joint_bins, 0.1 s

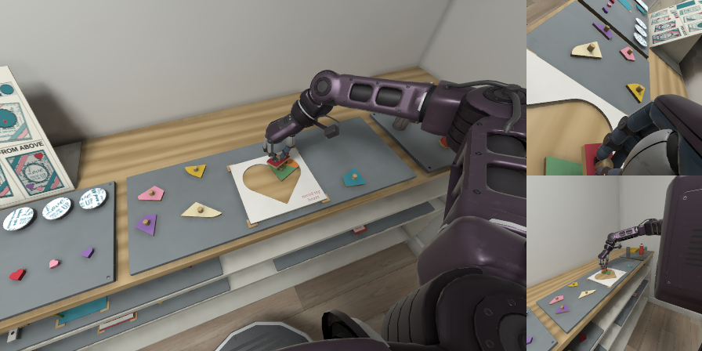R joints 87 61 -101 90 121 -53 -60, 493 -222 74, 1 1 -100, 25 97 1, 4, tips 13 30 104, 20 47 105, 5 48 105, -9 36 48, -18 34 44. Torso joints 634. Base. Head -22 52. Camera 121 -31 528, 57 -23 -79, -37 -93 0

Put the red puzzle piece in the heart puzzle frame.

125 118 131 118 133 116 109 0 128 128 128 128 128 128 128 128 128 128 128 128 128 128 128 128 128 128 128 128 128
